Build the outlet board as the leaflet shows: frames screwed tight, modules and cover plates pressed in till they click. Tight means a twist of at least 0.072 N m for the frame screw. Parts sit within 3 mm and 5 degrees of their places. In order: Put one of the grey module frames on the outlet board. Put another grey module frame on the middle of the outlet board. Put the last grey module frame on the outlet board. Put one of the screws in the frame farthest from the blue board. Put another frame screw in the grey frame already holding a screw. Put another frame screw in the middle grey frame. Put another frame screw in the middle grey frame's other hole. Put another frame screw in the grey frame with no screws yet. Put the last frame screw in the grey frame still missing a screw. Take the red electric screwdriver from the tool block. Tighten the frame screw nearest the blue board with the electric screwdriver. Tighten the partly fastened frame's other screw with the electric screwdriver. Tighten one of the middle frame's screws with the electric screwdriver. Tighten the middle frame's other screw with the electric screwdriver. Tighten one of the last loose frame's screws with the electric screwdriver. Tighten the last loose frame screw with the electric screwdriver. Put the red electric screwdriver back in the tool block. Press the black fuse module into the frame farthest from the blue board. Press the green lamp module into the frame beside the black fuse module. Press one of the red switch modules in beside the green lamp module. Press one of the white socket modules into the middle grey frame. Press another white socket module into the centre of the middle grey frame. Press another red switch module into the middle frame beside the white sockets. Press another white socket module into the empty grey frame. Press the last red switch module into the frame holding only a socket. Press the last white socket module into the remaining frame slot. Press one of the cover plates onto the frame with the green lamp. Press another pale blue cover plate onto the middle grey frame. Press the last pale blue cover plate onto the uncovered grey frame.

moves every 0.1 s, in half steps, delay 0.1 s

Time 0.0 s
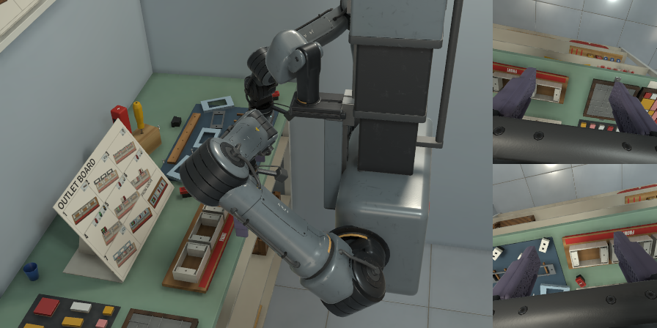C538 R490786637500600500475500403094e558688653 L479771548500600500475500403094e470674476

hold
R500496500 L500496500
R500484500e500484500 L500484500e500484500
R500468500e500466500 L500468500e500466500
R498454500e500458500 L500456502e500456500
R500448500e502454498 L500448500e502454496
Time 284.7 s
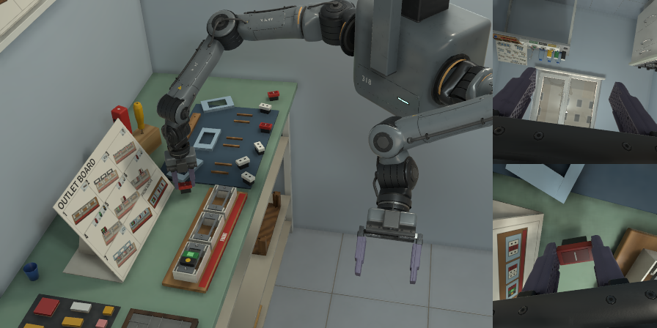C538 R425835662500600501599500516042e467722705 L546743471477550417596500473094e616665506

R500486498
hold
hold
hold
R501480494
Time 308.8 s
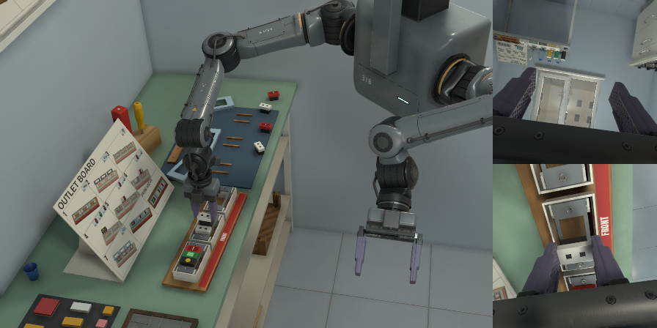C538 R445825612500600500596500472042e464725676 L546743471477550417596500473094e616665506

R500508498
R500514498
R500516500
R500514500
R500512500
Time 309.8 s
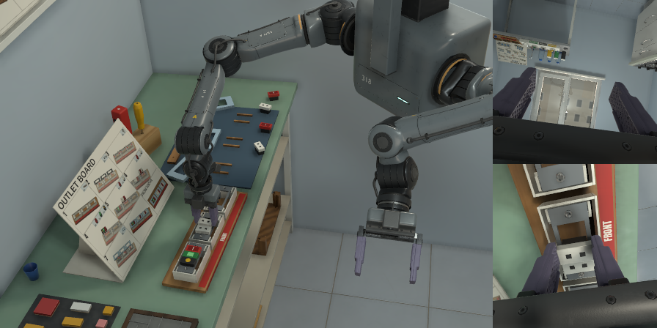C538 R445831612501600500596499471042e465728673 L546743471477550417596500473094e616665506

R502518498
R502520498
R502516498
R502514498
R502510498
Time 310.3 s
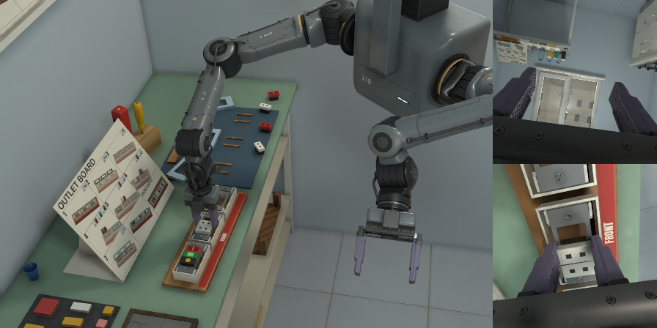C538 R445832612501600500596499471042e465729673 L546743471477550417596500473094e616665506

R500504498
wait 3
R500504498500500502515
R500504498500500502510
hold
hold
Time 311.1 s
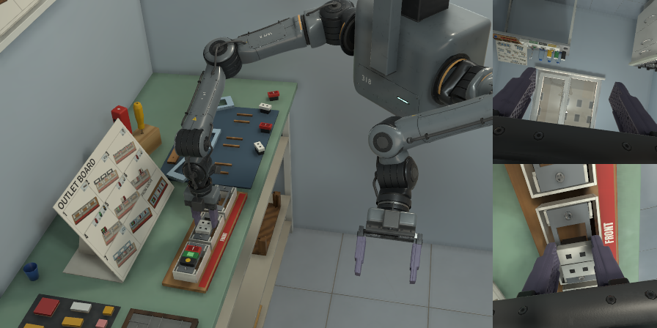C538 R445832612501600500596499471042e465729673 L546743471477550417596500473094e616665506

hold
R500500500
hold
hold
hold
R505480515500500500505
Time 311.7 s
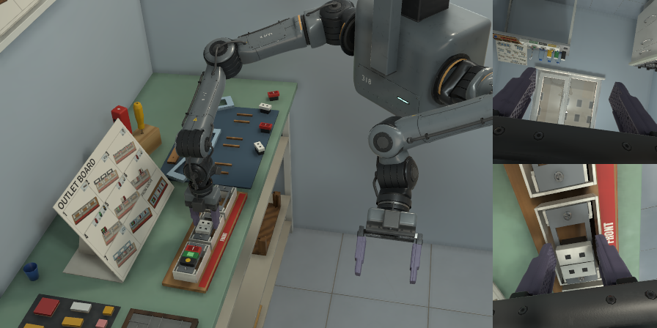C538 R445833611501600500596499471052e465729673 L546743471477550417596500473094e616665506

R511464533
R520474564
R531492590500502500500
R538500600
R540500600e516488598
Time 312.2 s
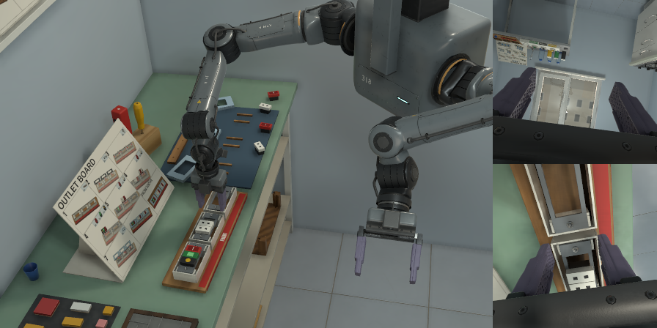C538 R450828627500600500595500470057e464726688 L546743471477550417596500473094e616665506

R540500600500502498500e523484597
R538502600e529486593
R538502604500502500500
R538500604500502500500
R538500604
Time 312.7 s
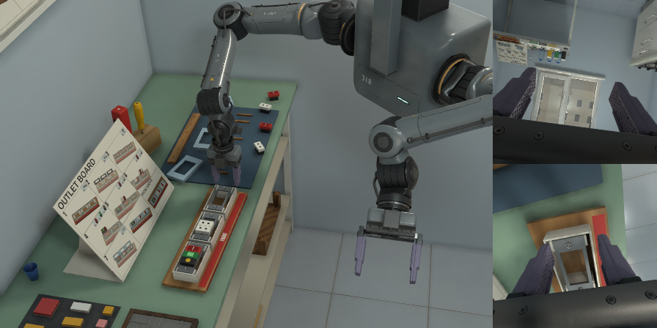C538 R460828653500600500595500469057e472722716 L546743471477550417596500473094e616665506

R538502602
R538502600500502500500
R540502602
R540498602500502500500
R540498602
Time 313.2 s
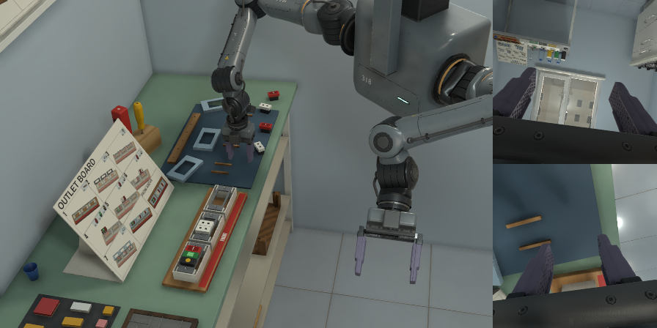C538 R471828682500600500595500467057e489717741 L546743471477550417596500473094e616665506

R538500600500502500500
R538504602e581470552
R536504604500502500500e582470544
R536502604500502500500e581470536
R536502602500502500500e576466528
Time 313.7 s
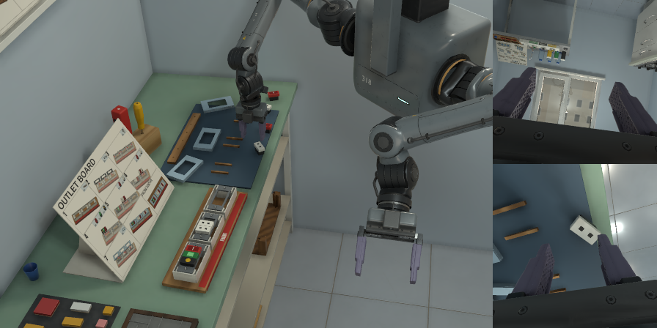C538 R482828714500600500594500466057e512708757 L546743471477550417596500473094e617665506

R538504600e570472521
R539506596500502500500
R534512588
R522522562502502500500
R511530531
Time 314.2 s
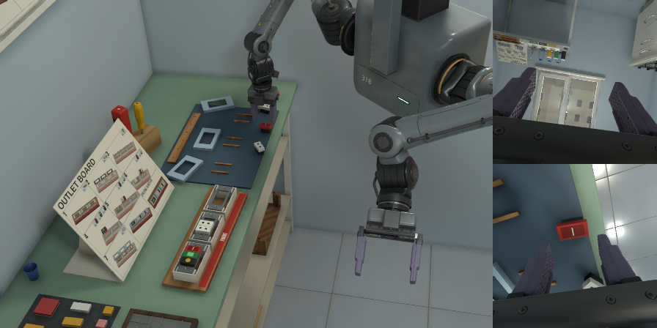C538 R492830740500600500593500464057e529700762 L546743471477550417596500473094e616665506

R503520510500500500500
hold
hold
hold
hold
hold
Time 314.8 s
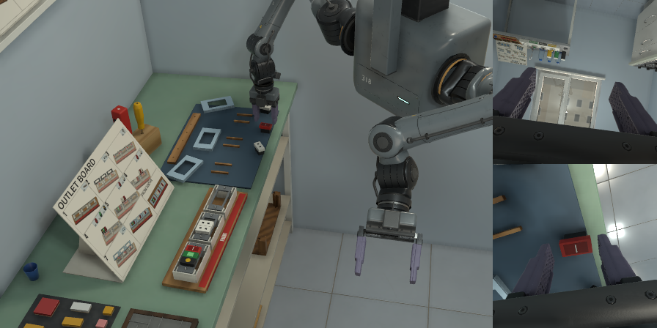C538 R493834742500600500593500464057e528700762 L546743471477550417596500473094e616665506

R500510498
R500518498
R498520498
R500516498
R500512498
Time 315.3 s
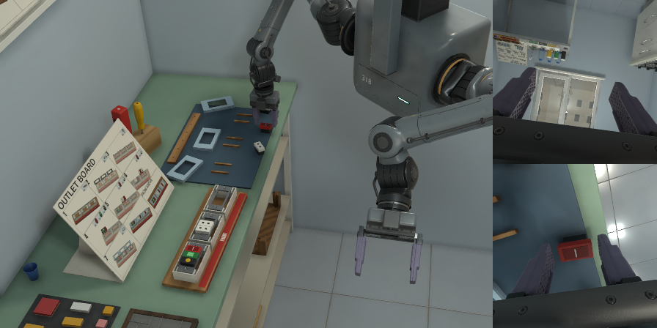C538 R493837742500600500593500464057e525702761 L546743471477550417596500473094e616665506

R500508500
R500506500
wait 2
R500500502500500500460
R500500500500500500460
R500500500500500500460
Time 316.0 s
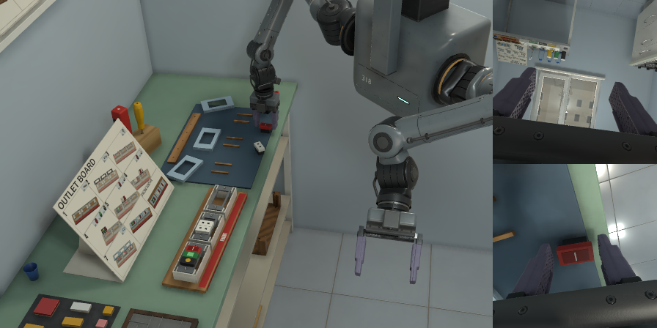C538 R493839742500600500593500464057e523703761 L546743471477550417596500473094e616665506

hold
R500500500500500500460
R500500500500500500490
R500498500500500500490
R500492500500500500490e512500503
R500484500
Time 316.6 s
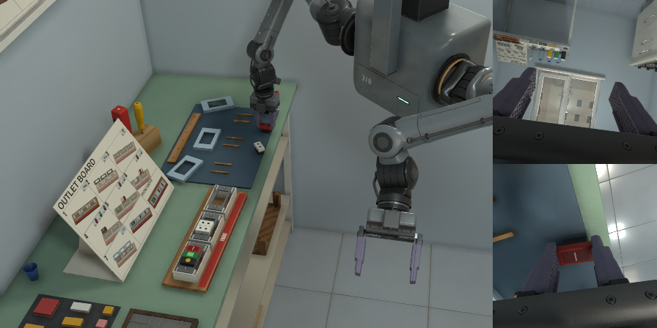C538 R493839742500600500593500464042e523703761 L546743471477550417596500473094e616665506

R500472500
R500464502
R500466500
R500474500
R500486500
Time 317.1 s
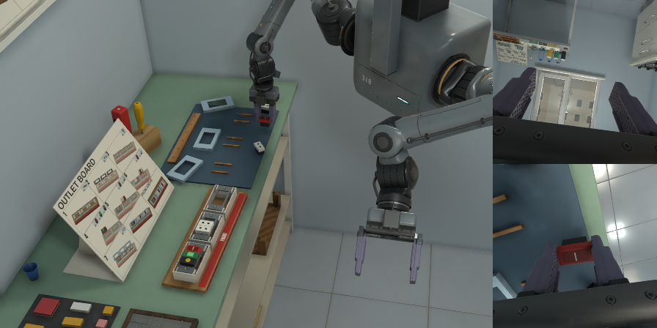C538 R493831742500600500593500464042e530699762 L546743471477550417596500473094e616665506

hold
hold
hold
hold
R497478494
R494458479
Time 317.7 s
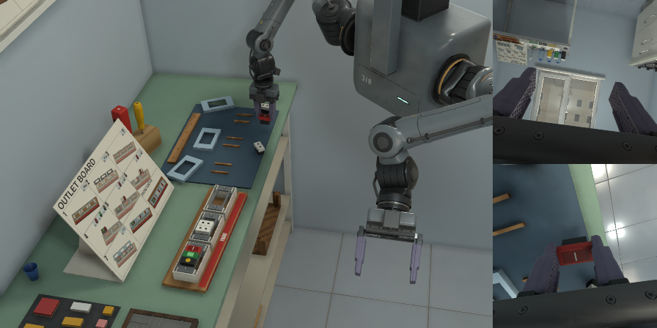C538 R493830742500600500593500464042e531698762 L546743471477550417596500473094e616665506

R483462450500498500500e502500500
R470476421
R461488404
R461496404500498500500
R463500404
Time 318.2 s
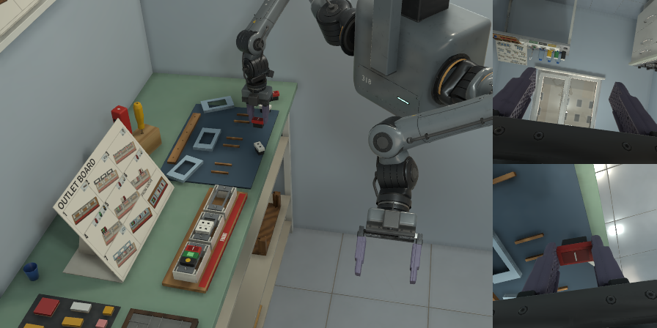C538 R487822726500600500594500465042e526700761 L546743471477550416596500473094e616665506

R463502404500498500500
R463502402
R465500402500498498500
R465500402
R464498400500498500500
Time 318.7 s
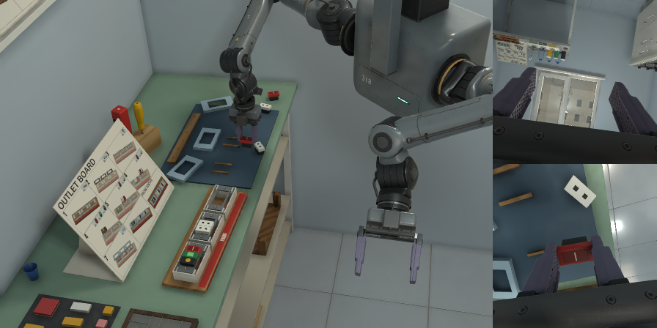C538 R476822696500600500594500467042e504709752 L546743471477550416596500473094e616665506

R462498400
R462500400500498500500
R462500400e429524425
R462498400500498500500e432516415
R459498402500498502500
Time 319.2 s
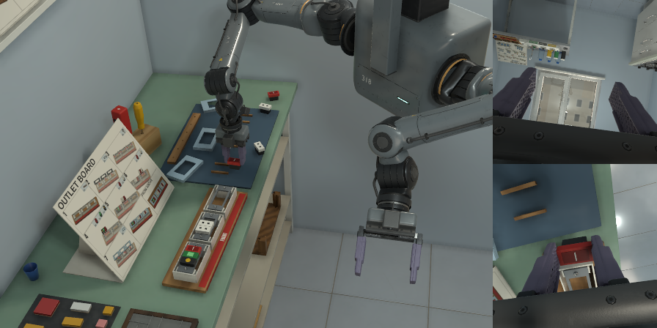C538 R465822668500600500595500468042e482719734 L546743471477550416596500473094e616665506

R461500404
R463500404500498500500
R461498406
R461498404
R461498402500498500500
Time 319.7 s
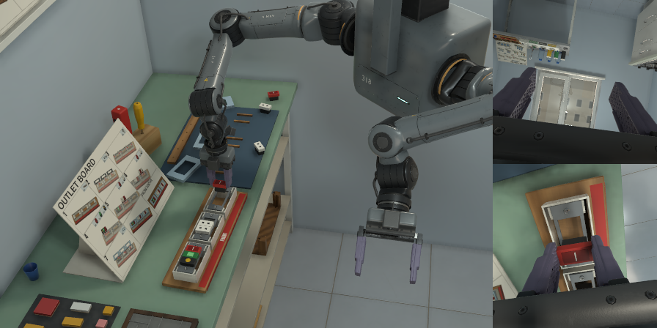C538 R454821641500600501595500470042e469723709 L546743471477550416596500473094e616665506

R463500404e479504404
R466504412500498502500e487502410
R476510437
R487518465
R495514487
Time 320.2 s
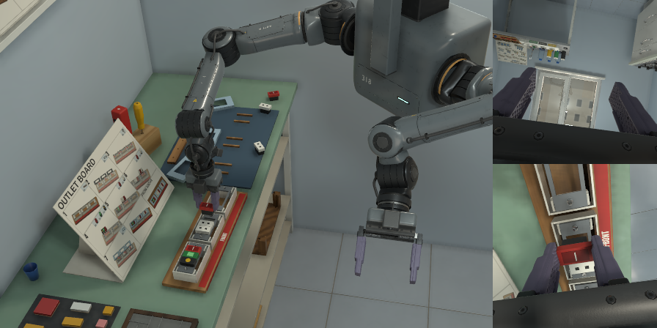C538 R446823618500600501596500471042e464725684 L546743471477550416596500473094e616665506

R500504496
R500500500
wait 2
R502506500
R502512498
R502514498500500498500
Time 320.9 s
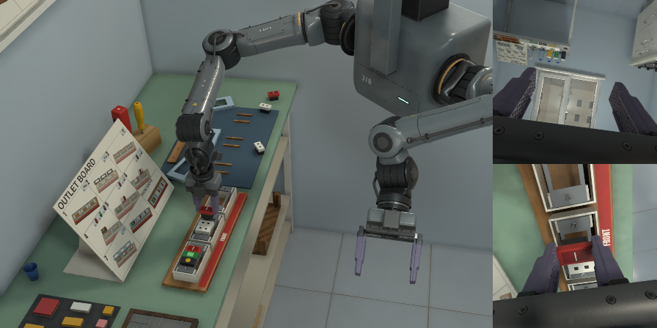C538 R446824617500600500596500471042e464727682 L546743471477550417596500473094e616665506

R502514500
R500514502
R500514500
R500512498
R498512500
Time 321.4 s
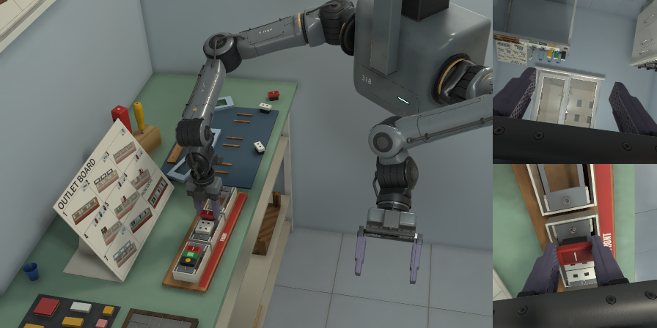C538 R446829617501600501596499471042e465729681 L546743471477550417596500473094e616665506

R498512500
R500514500
R502516500
R502516500
R504516500
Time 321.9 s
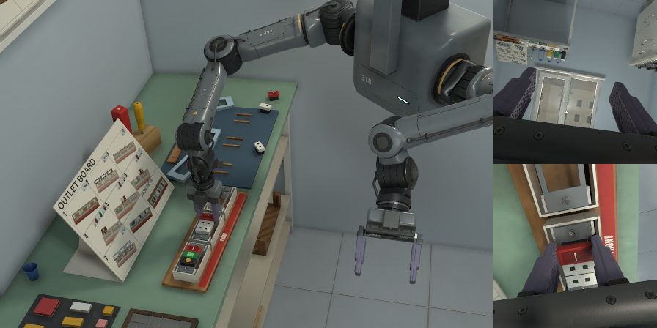C538 R446832617501600501596499471042e465730680 L546743471477550417596500473094e616665506

R504518500
R504516500
hold
R502506500
R502502500
